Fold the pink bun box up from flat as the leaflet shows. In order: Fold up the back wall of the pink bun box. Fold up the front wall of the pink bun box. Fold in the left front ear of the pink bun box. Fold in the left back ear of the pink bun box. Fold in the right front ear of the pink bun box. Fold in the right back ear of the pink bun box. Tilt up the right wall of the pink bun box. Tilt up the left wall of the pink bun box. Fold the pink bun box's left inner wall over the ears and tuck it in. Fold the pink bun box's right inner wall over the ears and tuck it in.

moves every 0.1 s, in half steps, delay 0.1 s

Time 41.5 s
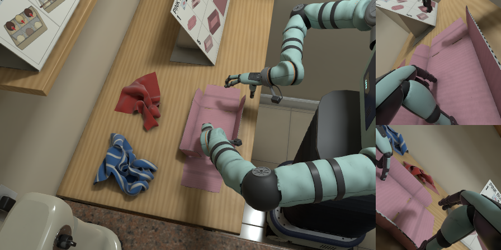C560 R524743415469595511411467532081t513489603i518589604m503590605e584716473 L496761376500600500528501404062t513513603i513412604m506463563e525673299

Ri498500500m500479497 Lt503493502
Ri496500500m500457482 Lt502492502
Ri496500500m502453462
Rm502469465
Lt502491502
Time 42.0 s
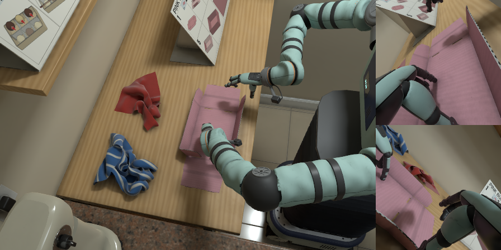C560 R524743415469595511411467532067t513489603i514589604m503548589e584716473 L496761376500600501528501404062t513512602i513412604m506463563e525673299

Lt502492501
Rm500499495 Lt502493501
Rm500500495 Lt502495500
R500504498 L504514497
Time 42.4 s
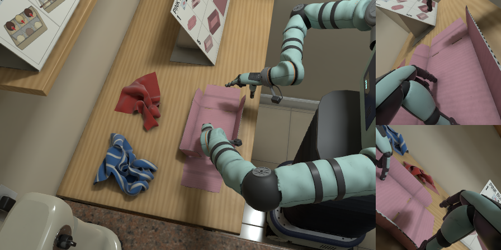C560 R524743415469595511411467532060t513489603i513588604m505537566e584716473 L496761376500600500528500404060t513511603i513413604m506463563e525673299

R502518498
R502526498
R500524500 Li501513503
R487518506
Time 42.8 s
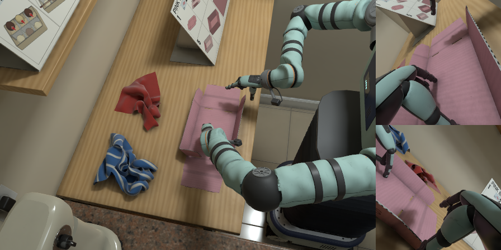C560 R524747415469595511411467532060t513489603i513588604m505537562e585717473 L496761376500600500528500404061t513511602i513413604m506463563e525673299

R454506519e481472507
R430494520e466460503
R425488501e459470484 Lt502495502
R434488473e456486464
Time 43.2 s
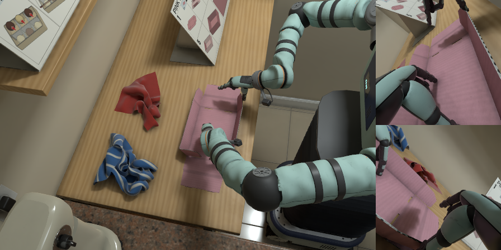C560 R516749417469595511411467532061t513489603i513588604m505537562e581713473 L496761376500600500528500404060t513511602i513413604m506463563e525673299

R447494451e456500448
R467500436e461510441
R492504432e474520443 Lt501495500
R510506440t501501500e487524451
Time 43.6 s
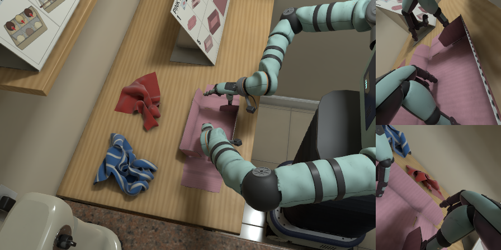C560 R504748408470595511411468532061t512489603i513588604m505537562e572712463 L496761376500600500528500404060t513511603i513414604m506463563e525673299

R522506454e497524466
R522504473e501518480
R512500488e501508492 Lt502496501i500513503
R499490504t500499500e499496504 Lt501496501
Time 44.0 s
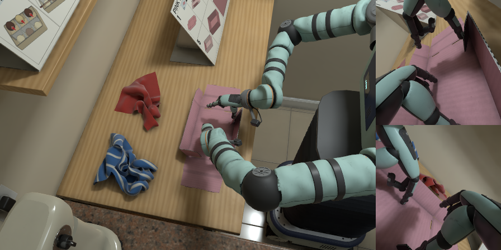C560 R507750398469594511411467532059t513491603i513588604m505537562e571717455 L496761376500600500528500404060t513510602i513413604m506463563e525673299

R486474526e497480521
R484462543e499470535
R497454549e508472541 Li501512502
R493458549500502500500e508472539
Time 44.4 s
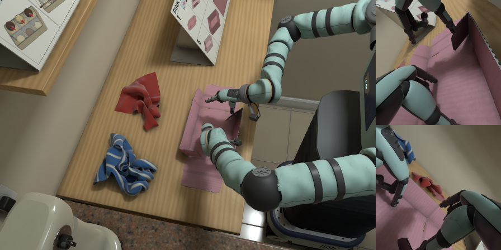C560 R505745403469595511411467532060t513490603i513588604m505537562e571714459 L496761376500600500527500404060t513511602i513414605m506463563e525673299

R457476551500504500500e495466525
R424490549500506500500e483462508
R412494547500508500500e477466497
R412496549500510500500e476470487
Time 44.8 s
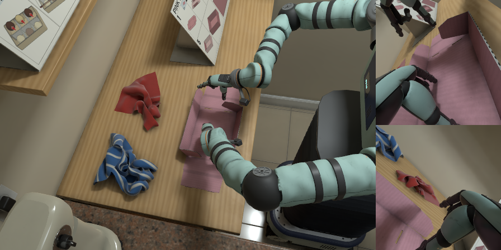C560 R497740414470595511412468534060t513490603i513588604m505537562e570707465 L496761376500600500528500404060t513511602i513414604m506463563e525673299

R414496551500514502500e473474478
R416500550500518502500e471480466
R421510554500524502500e469488454
R434520548500524502500e473494451
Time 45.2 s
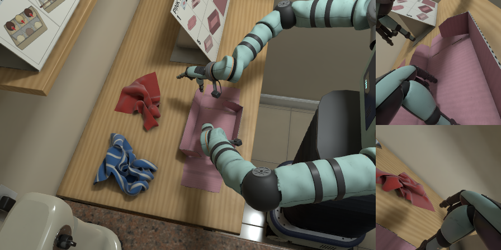C560 R478740425471595515416468543060t513490603i513588604m505537562e564701460 L496761376500600500527500404060t513511602i513414604m506463563e525673299

R465534525500514502500e485506464
R491540505
R500532500
R502520500
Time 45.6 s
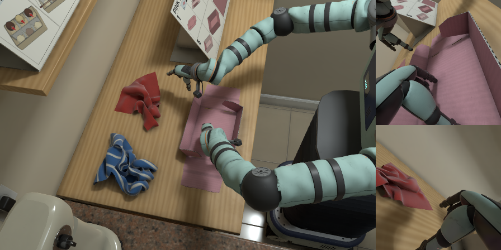C560 R469747431473595518421468553060t513490603i513588604m505537562e561701452 L496761376500600500527500404060t513511602i513414604m506463563e525673299

R502510500
hold
hold
R508498497
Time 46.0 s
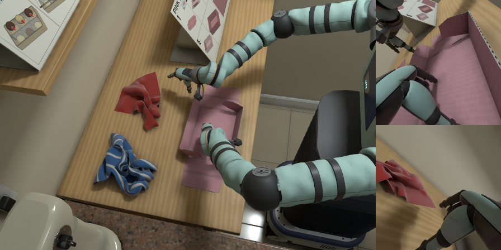C560 R469750431472594518422467553060t513490603i513588604m505537562e561703452 L496761376500600500527500404060t513511602i513414604m506463563e525673299

R539496492500498500500
R569494486500494500500
R568490468500488500500e526512541
R553490446500480498500
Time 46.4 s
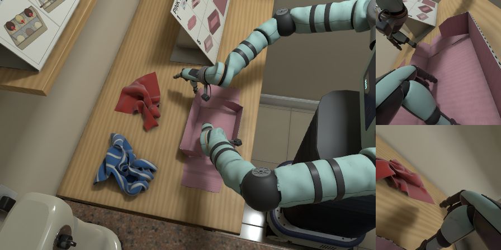C560 R477749430471594517421467551060t513490603i513588604m505537562e565706458 L496761376500600500527500404060t513511602i513414604m506463563e525673299

R526494426500476498500t500499500
R500500417502476498500
R479504426500480498500
R463506443500484500500e471486456
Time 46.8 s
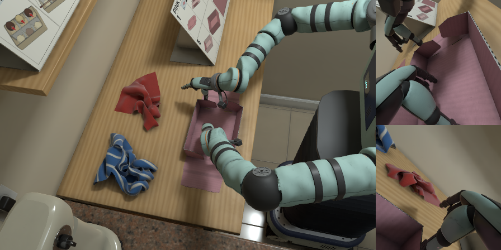C560 R483748415470594513413467537060t512490603i513588604m505537562e566707457 L496761376500600500527500404060t513511602i513414604m506463563e525673299

R460504463t501499500
R465502481
R479500493
R498496500
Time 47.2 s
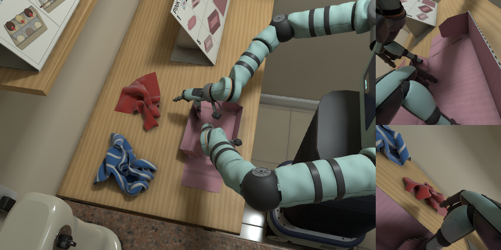C560 R475750406469594511411467531061t513489603i513588604m505537562e561704448 L496761376500600500527500404060t513511602i513414604m506463563e525673299

R522480513
R538466529498504500500t500501500 Lt500496500
R533456544498508500500 Li501512503
R521456549500510498500t500503501i500497501e514484540
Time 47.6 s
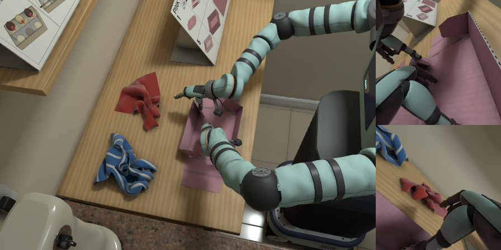C560 R479746409469594510411467532061t513489603i513588604m505537562e562704453 L496761376500600500527500404060t513511602i513414604m506463563e525673299

R522472543501494496500t500508501i500492499e517478550
R529490532501476494500t500511498i500488493e527476563
R534498527501466494500t500514492i500488489 Lt501495501
R536498527501464494500t500513487i500490487
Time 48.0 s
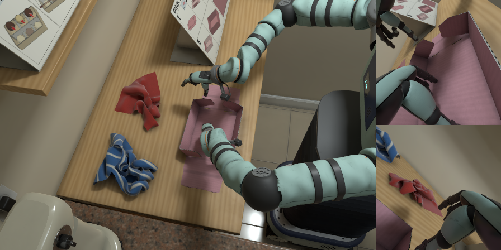C560 R485740418470595509409469527049t513496604i513578604m505537562e567700465 L496761376500600500528500404060t513511602i513414605m506463563e525673299

R536498525501464492500t500510488i500490492
R534500523501464492500t500511493i500490496
R534504523501464492500t501510497i501490499
R536510525499464492500t501511499i501495500
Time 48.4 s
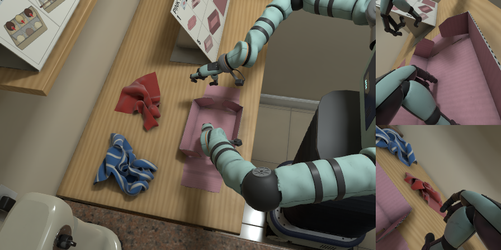C560 R492740423473596503404473501027t513511591i513565591m505537562e575695478 L496761376500600500528500404059t513511602i513414605m506463563e525673299

R534520525499464492500t501504500i501495500
R534530523501464492500t499500500 Lt501494501
R534538523501464492500t500498500 Li502512502
R532546524499462492500t500501500e517468518
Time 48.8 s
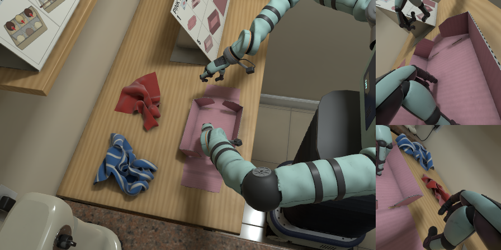C560 R500745428479598497406479475016t514519591i514558591m505537562e583690486 L496761376500600500528500404059t513510602i513414605m506463563e525673299

R532550524499462492500t501504500e505464509
R532550524501466492500t500502500i500498500
R529546520501472492500t501506498i501493498m500500498
R520536515499478494500t500501500i500499500m501500500 Lt501495501
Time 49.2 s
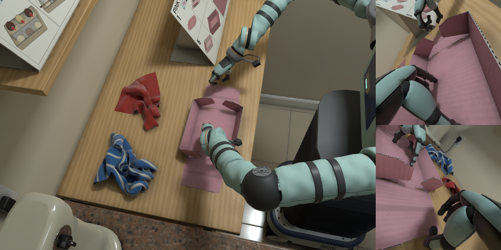C560 R507756434486599492415484450014t514521591i515557591m505537562e585683488 L496761376500600500528500404059t513510602i513414604m506463563e525673299

R509518509500488498500i499502500m500500501
Ri499504501
hold
hold
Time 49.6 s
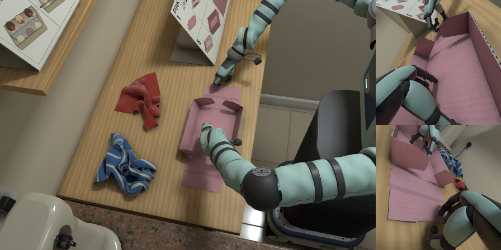C560 R510761436488599491420485441012t514522590i514556591m505537562e582677487 L496761376500600500528500404059t513510602i513414604m506463563e525673299

Li501512503
Lt501496500
R501500496
Li501512502
R502498498
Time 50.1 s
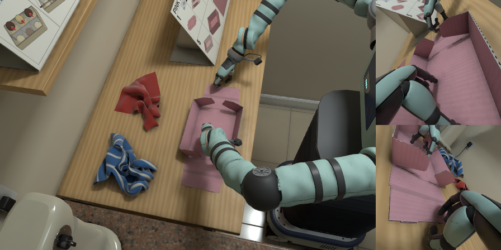C560 R510761436489599491420486442012t514522591i514557591m505537563e582678487 L496761376500600500528500404059t513510602i513414605m506463563e525673299

hold
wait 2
R500500498
R499506492 Lt502495501
R498512488 Li501512502
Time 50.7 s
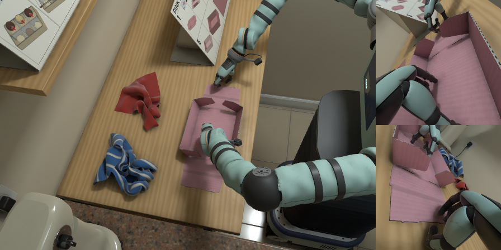C560 R510761436489599491420486442012t514522591i514557591m505537563e582678487 L496761376500600500528500404059t513510602i513414605m506463563e525673299

R498512488
R498506486
R498504486 Lt502495501
R498502486
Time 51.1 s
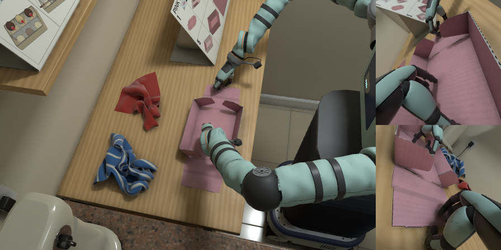C560 R510763433489599491420486441012t513522590i514557591m505537563e582682486 L496761376500600500528500404059t513510602i513414604m506463563e525673299

R496502486
R496502486t503501500 Lt502495501
R496500486
R496498488t505502500
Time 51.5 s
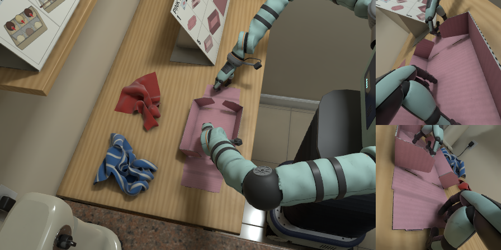C560 R510763432489599491420486442014t511521591i514557591m505537563e582683486 L496761377500600500528500404058t513509602i512415604m506463563e525673299

R496494488
R496488488t506503499 Lt502496501
R498480488t507504499
R498472488500500500500t507505498
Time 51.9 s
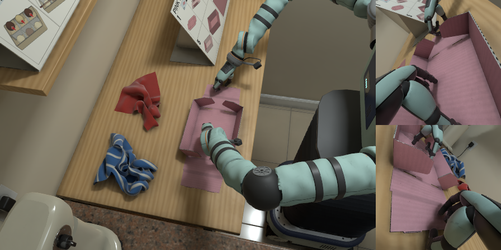C560 R509762432489599491420486441015t511519592i514557591m505537563e582682486 L496761376500600500528500404057t513509602i513416605m506463563e525673299

R498466486t507506497 Li502510502
R497460482 Lt502497500
R494452475t506507497
R493448467
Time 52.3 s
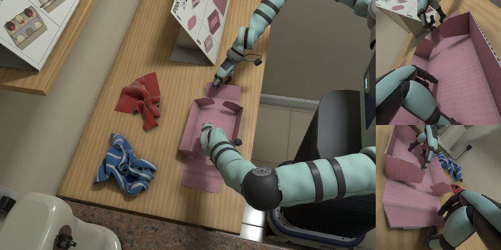C560 R509754429489599491420486441012t517522590i514557591m505537563e582678487 L496761376500600500528501404057t514509602i513416605m506463563e525673299

R490448457t498500500
R486452447t496497502 Lt502498500
R483460438
R482470432
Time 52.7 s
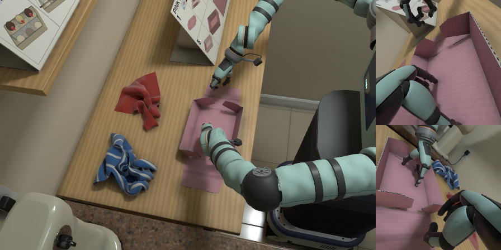C560 R506744420489599491420486441011t516524590i514557591m505537563e579674485 L496761376500600501528501404057t514509602i513416605m506463563e525673299

R482482430
R484494434e463508465
R486502441 Lt503497501
R489506451
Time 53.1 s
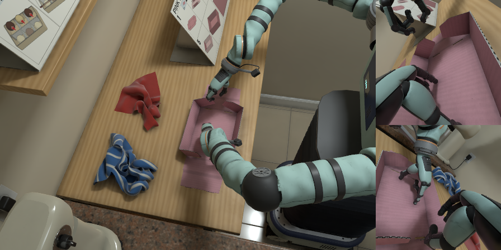C560 R503741405489599491420486441012t515522591i514557591m505537563e571676477 L496761376500600501528501404057t514509602i513416605m506463563e525673299

R494504471
hold
R503488510
R508474527
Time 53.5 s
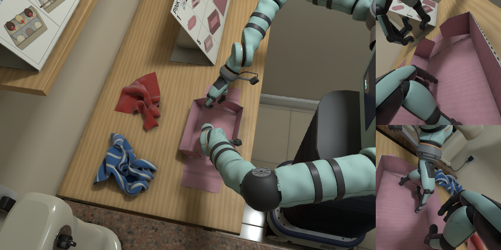C560 R502742400489599491420486441012t515522591i514557591m505537563e567678473 L496761376500600500528500404057t514509602i513416605m506463563e525673299

R512464539
R512458543 L505512495498500498500
R505458523 L505492495
R500464500t499497500i500502500 L503462495t501496503i500509503
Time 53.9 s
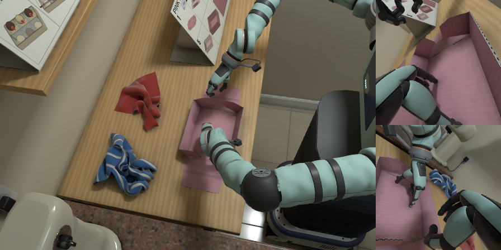C560 R504734408489599491420486441012t515522591i514557591m505537563e572671479 L496761376500600500528500404055t515508602i513416605m506463563e525673299

R497484480504496497500t498492501i499506500 L501424490t498492499i499507494
R497506468505490495500t499497500i499502500 L499404476502498502500t497486492i498507486e513440462
R496522458507488491500t499494500i499506500 L492418447504494501500t497487487i499505485
R493534451507488491500t500498499i500502500 L484444417506490501500t498490488i500504490
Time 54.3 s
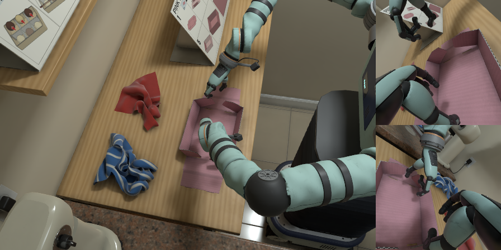C560 R503733404492599493423490437019t513517591i514561591m505537563e570668476 L495745372499600501529501404036t514496600i513431598m506463563e527663294

R491556449507486491500t499493500i499508500 L476472402508490503500t500491493i501508496
R493580451509488491500t500498500i500502500 L473498397510490503500t501491497i501510499
R495592462507490493500t499494501i499506501e468554446 L476526400510488503500t501492499i501505500
R499592476505490495500t500490507i500510508e479556454 L477546408508488503500t501497500i501505500
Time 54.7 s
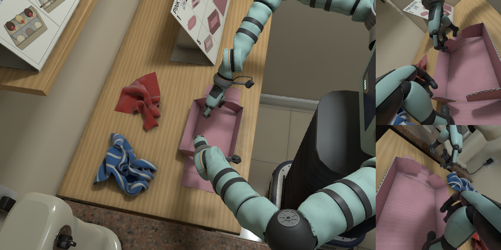C560 R501747393500600499429499430026t513513591i513566592m505537563e561674465 L489741351497600508536508407021t514485591i514439592m506463563e534664274

R501564490t500487511i500515513 L480562420507490503500t500499500
R504532499t500484511i500514511 L486570431507492503500i500503500
R505518503t502485506i500510505 L491566451505494503500t500498500
R504514501t501490502i500507500 L495554468t501496500
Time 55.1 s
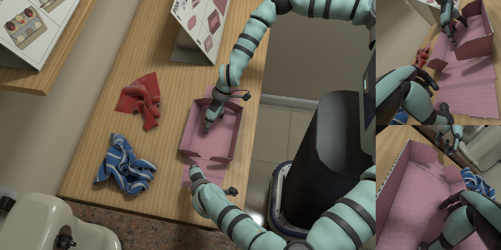C560 R500760391502600501431502427051t513497603i513584604m505537563e558683458 L485756334495599513542514411017t514482591i514443592m506463563e541677263

R504514499 L498530486500498502500t500495498i501505498m500500499
R504516501t500498499i501503499 Lt501488495i502513494m500500497
R505516503t500498499i501503499 Lt500499500i500501500m499500500
L500498502i499495502
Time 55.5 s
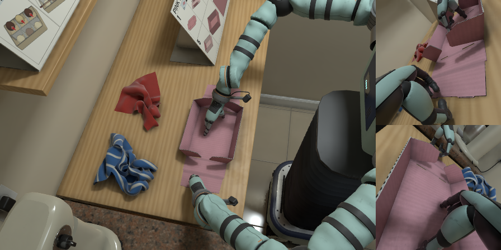C560 R500760390501600501431501427060t512490603i512588604m505537563e558684458 L484761331493599514543515411005t514474588i516450589m506463561e543685262

Ri502503499
Lt500502501m500500501
Rt501499500i502504499 Li500499500
hold
L501496504
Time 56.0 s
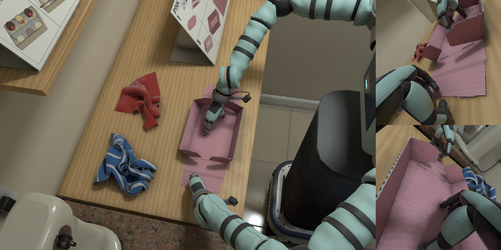C560 R500761390501600501431501428060t512489603i512588604m505537563e558684458 L484761331493599513543515411012t514478591i514443592m505463562e543685262

Rt501500500i502503499 L501496506
hold
Rt502501500
hold
